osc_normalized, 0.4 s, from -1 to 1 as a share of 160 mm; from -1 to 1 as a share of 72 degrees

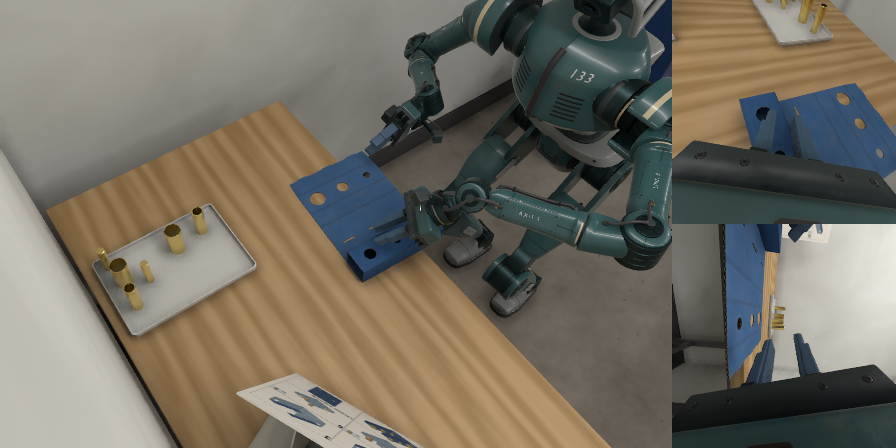R 465 -170 69, 98 17 -2, -4 31 95, 28. L 608 32 74, 66 -44 -61, -55 -83 1, 22. Base. Camera 1135 513 1099, -37 -44 -82, -80 60 4

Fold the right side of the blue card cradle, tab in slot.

[-0.109, -0.136, -0.052, 0.155, 0.012, -0.143, 0.49, 0.000, 0.000, 0.000, 0.000, 0.000, 0.000, 0.59, 0.000, 0.000, 0.000]
